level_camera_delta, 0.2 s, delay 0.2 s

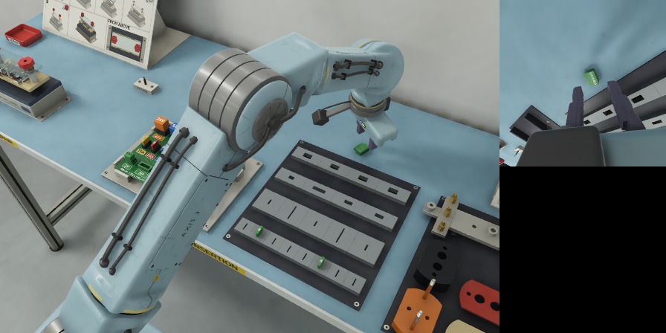R 203 648 676, 9 97 22, 41 16 -89, 34. Camera 703, -3 74 67, 100 5 0

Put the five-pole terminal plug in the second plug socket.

R523501486523566562500
